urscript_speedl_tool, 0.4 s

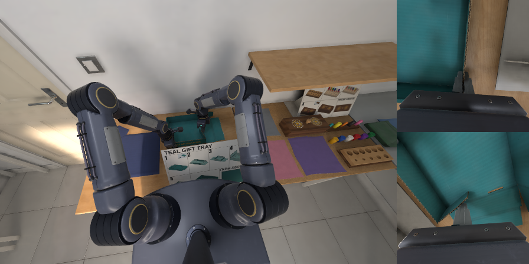R 31 758 485, 5 98 -17, 22 15 96, 0. L -147 776 385, 21 98 3, 15 -1 -99, 2. Base. Head -8 58. Camera 808, 0 85 53, 100 0 0

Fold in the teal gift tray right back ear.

speedl(in_tool([-0.081, 0.028, 0.005, 0.00, 0.00, 0.00]), a=5) # right
rq_move(254) # right
speedl(in_tool([0.001, 0.000, 0.000, 0.00, 0.00, 0.00]), a=5) # left
rq_move(255) # left
set_base([0.000, 0.000, 0.000])
set_head([0.00, 0.00])
